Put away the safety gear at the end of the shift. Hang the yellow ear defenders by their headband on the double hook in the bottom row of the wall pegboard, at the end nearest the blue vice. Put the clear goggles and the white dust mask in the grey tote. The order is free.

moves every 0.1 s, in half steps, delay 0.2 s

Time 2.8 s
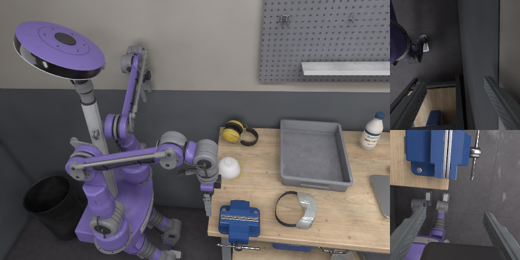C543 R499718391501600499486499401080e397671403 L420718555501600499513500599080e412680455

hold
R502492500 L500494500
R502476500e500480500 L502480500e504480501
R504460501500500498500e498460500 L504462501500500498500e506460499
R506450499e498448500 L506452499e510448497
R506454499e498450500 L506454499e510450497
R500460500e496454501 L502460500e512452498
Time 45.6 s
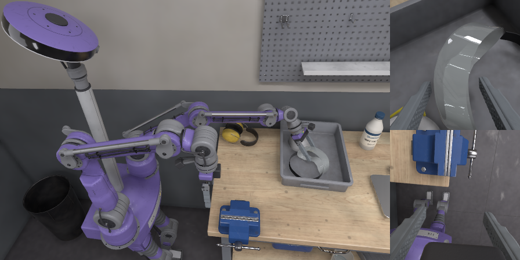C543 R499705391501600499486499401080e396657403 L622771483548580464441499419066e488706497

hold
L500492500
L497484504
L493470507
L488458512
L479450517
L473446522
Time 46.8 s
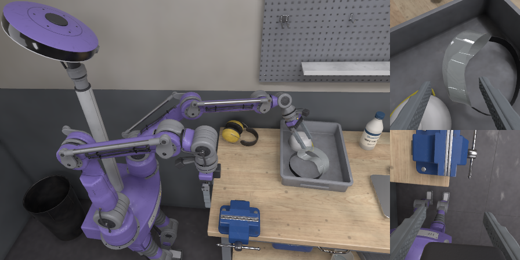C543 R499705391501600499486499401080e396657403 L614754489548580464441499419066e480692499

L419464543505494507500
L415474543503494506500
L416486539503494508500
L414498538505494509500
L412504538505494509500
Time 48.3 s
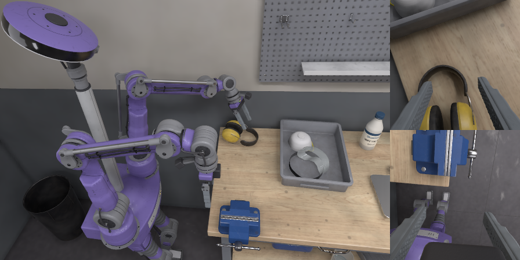C543 R499705391501600499486499401080e396657403 L545745519538591482456500410063e428658494

L436520521501498504500
L443528520
L451532517
L462530513
L475522507
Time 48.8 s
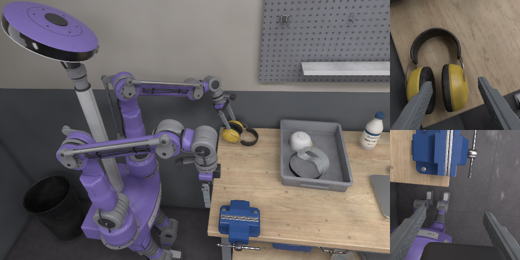C543 R499705391501600499486499401080e396657403 L526750525535593485459500409063e418657490

L487514504
L495506503
hold
hold
L502504500
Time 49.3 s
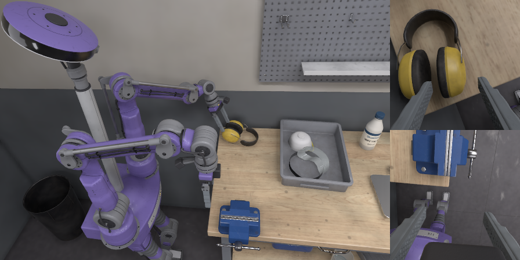C543 R499705391501600499486499401080e396657403 L520755527534593485459500409063e416657489

L504510499
L508520497
L511528495
L515536496
L517542494
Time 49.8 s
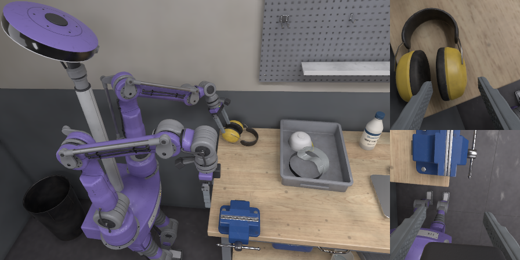C543 R499705391501600499486499401080e396657403 L521758527534593485459500409063e418657490

L517544492
L518544490
L515538492
L511532493
L508522497
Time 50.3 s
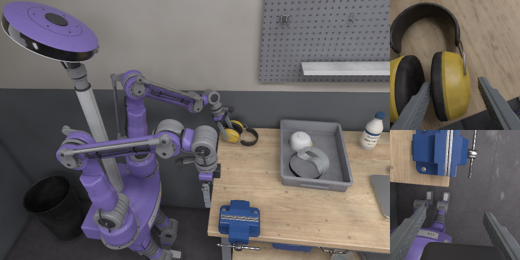C543 R499705391501600499486499401080e396657403 L526770525534593485459500409063e427658494

L504512499
L502506498
hold
L500500500
hold
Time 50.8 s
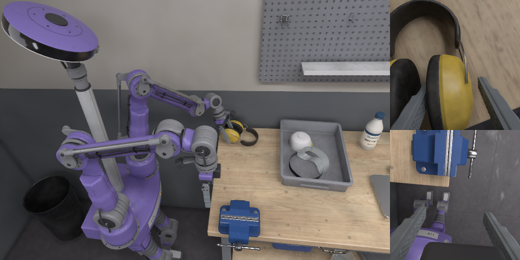C543 R499705391501600499486499401080e396657403 L527774524534593485459500409063e431659497

L500500502500500500471
hold
L502500502
L502500502
L502500502
L502500502
hold
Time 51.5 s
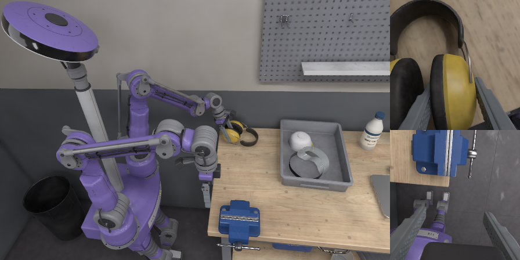C543 R499705391501600499486499401080e396657403 L528774524534593485459500409051e432659497

hold
hold
L500496500
L500492500
L500484498
L499474496
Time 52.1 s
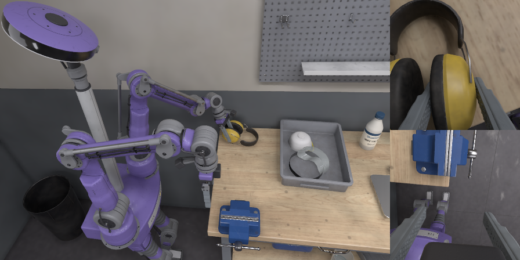C543 R499705391501600499486499401080e396657403 L528774525534593485459500409051e432659497

L499464492
L499452490
L503442480
L506436471
L509436467
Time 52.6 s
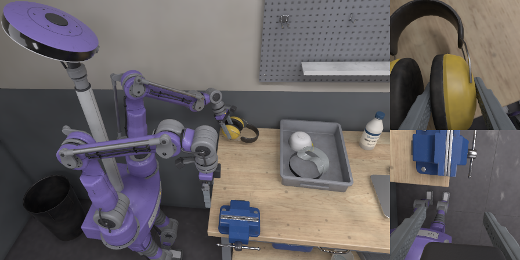C543 R499705391501600499486499401080e396657403 L528764523534593485459500409051e426658494

L508442469
L508456475
L506472483
L503486490
hold
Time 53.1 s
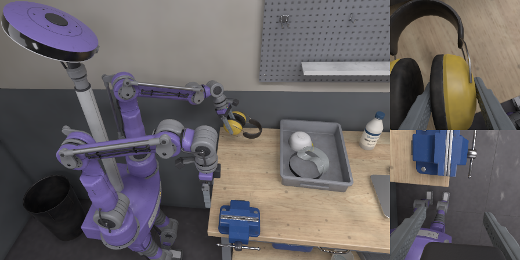C543 R499705391501600499486499401080e396657403 L530750515534593485459500409051e417657490

L500498500
hold
L502498500500500498500
L506492497501502494500
L514482490504502488500
L528464476505504477500
L542448463507506467500
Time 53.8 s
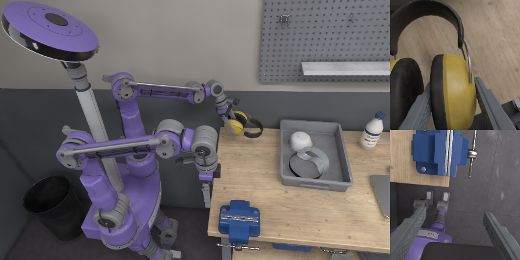C543 R499705391501600499486499401080e396657403 L531748514536592485458501409051e416657489

L544442458507508463500
L544442458507506463500
L544444460505506462500
L544444460505504462500
L543444464505504462500
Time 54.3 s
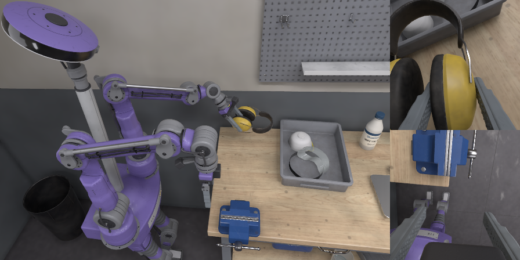C543 R499705391501600499486499401080e396657403 L541736505559580488456519412051e407657487

L541442465505502462500
L539442469505500462500
L537444469505500464500
L534446471505500464500
L534444474503498464500
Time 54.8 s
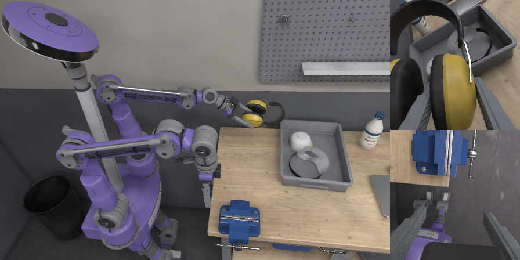C543 R499705391501600499486499401080e396657403 L554720495582556490464537414051e402657487

L533444478503496466500
L533444480503496466500
L531446484503494466500
L526448488502492468500
L523448491502490468500
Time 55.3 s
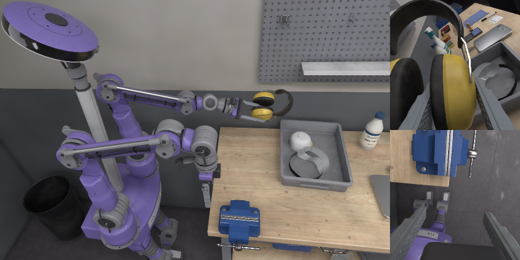C543 R499705391501600499486499401080e396657403 L563705489596527493480549415051e403657489

L523448495502488468500
L523448495500488470500
L520450499500488470500
L518452499500486472500
L518452501500484472500
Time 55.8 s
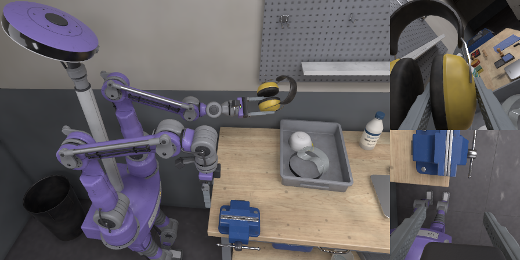C543 R499705391501600499486499401080e396657403 L570690487600499503504553415050e409657490

L518452501500482474500
L518452501500482474500
L516454500500482474500
L516456502497482475500
L514458504497480477500
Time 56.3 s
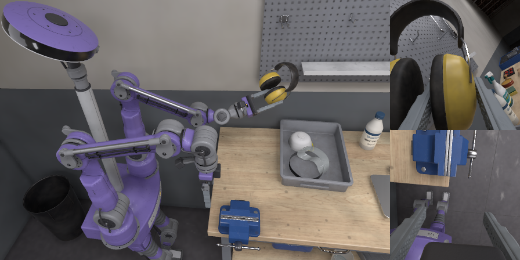C543 R499705391501600499486499401080e396657403 L575677488595474519530549418050e419657489

L514458504497478477500
L511458506497476477500
L511458506495476479500
L511460508495474481500
L509460507495474481500
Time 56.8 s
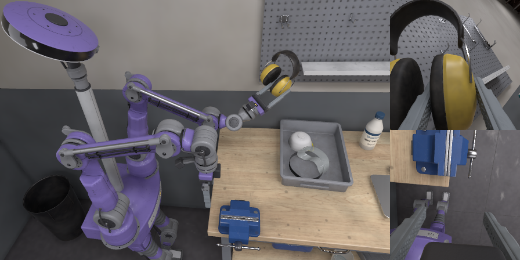C543 R499705391501600499486499401080e396657403 L578665489581455537555537425050e432659486

L509460507494472483500
L507462509494472483500
L505464509494470485500
L503466510494468485500
L502468512494468487500
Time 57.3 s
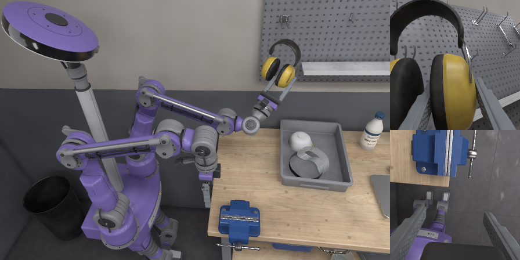C543 R499705391501600499486499401080e396657403 L580654492560446558577522440050e445664482

L502466512494468487500
L500466512491466489500
L498470512491466489500
L499478510493474491500
L499486508497482495500
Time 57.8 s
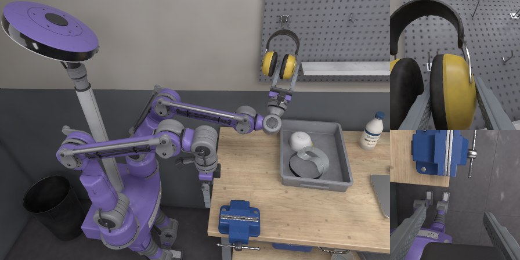C543 R499705391501600499486499401080e396657403 L581645496533445577594508466050e460673476

L497492506
hold
L498498500
hold
L502500500
